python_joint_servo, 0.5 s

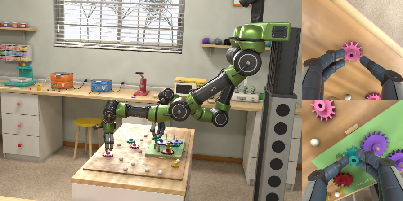R joints -18 9 109 26 -87 141, 512 -31 852, 1 -1 -100, -46 -89 0, 12, tips 0 -15 145, 12 13 146, -12 15 146. L joints -1 44 48 35 -72 116, 749 145 818, 0 0 -100, 50 -87 0, 28, tips 0 23 145, 12 -23 147, -12 -22 146. Torso joints 573. Base. Camera 255 1837 1434, 16 -97 -20, -98 -17 4
right.servo_j([-0.315, 0.155, 1.903, 0.461, -1.519, 2.467])
right.gripper.move(0.012)
right.move_thumb(0.000, -0.015, 0.145)
right.move_index(0.012, 0.013, 0.146)
right.move_middle(-0.012, 0.015, 0.146)
left.servo_j([-0.024, 0.767, 0.833, 0.617, -1.251, 2.023])
left.gripper.move(0.028)
left.move_thumb(0.000, 0.023, 0.145)
left.move_index(0.012, -0.023, 0.147)
left.move_middle(-0.012, -0.022, 0.146)
torso.move(0.573)
base.move(0.000, 0.000, 0.000)

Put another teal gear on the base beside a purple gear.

right.servo_j([-0.309, 0.130, 1.860, 0.466, -1.453, 2.450])
right.gripper.move(0.000)
right.move_thumb(0.000, -0.008, 0.142)
right.move_index(0.012, 0.008, 0.145)
right.move_middle(-0.012, 0.010, 0.144)
left.servo_j([-0.024, 0.775, 0.769, 0.628, -1.206, 1.989])
